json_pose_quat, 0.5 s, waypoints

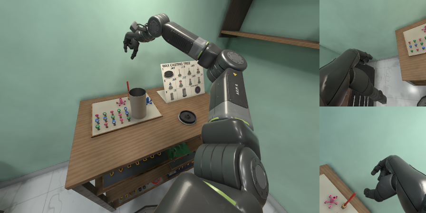R 620 -433 375, 41 9 -91, 91 -1 41, 25, tips 15 19 125, 15 74 125, 7 44 74, -10 40 66, -22 39 60. L 367 50 510, 0 1 -100, -100 0 0, 96, tips 15 12 123, 21 -106 124, 4 -106 125, -13 -107 122, -28 -104 102. Head -49 37. Camera 96 -68 531, 48 -60 -64, -75 -66 6
{"right": {"position": [0.620, -0.433, 0.375], "rotation": [0.116, 0.688, 0.693, 0.182], "gripper": 0.025, "thumb": [0.015, 0.019, 0.125], "index": [0.015, 0.074, 0.125], "middle": [0.007, 0.044, 0.074], "ring": [-0.010, 0.040, 0.066], "little": [-0.022, 0.039, 0.060]}, "left": {"position": [0.367, 0.050, 0.510], "rotation": [0.000, -0.706, 0.708, 0.003], "gripper": 0.096, "thumb": [0.015, 0.012, 0.123], "index": [0.021, -0.106, 0.124], "middle": [0.004, -0.106, 0.125], "ring": [-0.013, -0.107, 0.122], "little": [-0.028, -0.104, 0.102]}, "head": [-0.854, 0.639]}

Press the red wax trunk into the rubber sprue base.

{"right": {"position": [0.558, -0.438, 0.333], "rotation": [-0.089, 0.722, 0.679, 0.096], "ring": [-0.010, 0.040, 0.065], "little": [-0.021, 0.040, 0.059]}}
